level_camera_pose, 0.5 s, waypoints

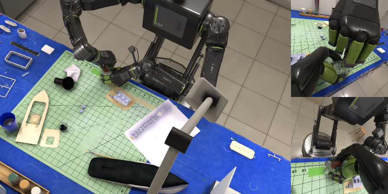R -81 1270 898, 0 100 0, 88 -1 48, 12, tips 14 34 124, 24 60 125, 6 60 125, -10 40 60, -21 40 54. L -76 1325 893, -60 64 48, 62 0 78, 35, tips 15 -21 125, 24 -71 125, 7 -72 125, -10 -43 56, -22 -42 51. Camera 2110, 7 86 50, 100 -8 0
R480818474500600500588499548012t500500500i500500500m500500500r500500500l500500500 L481831473440564548562500578035t500500500i500500500m500500500r500500500l500500500

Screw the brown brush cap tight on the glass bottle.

R480817474500600500598500521000t504527487i497484494m499486493r500501497l500502496 L481831473440565548562500578021t501476494i499511497m499513496
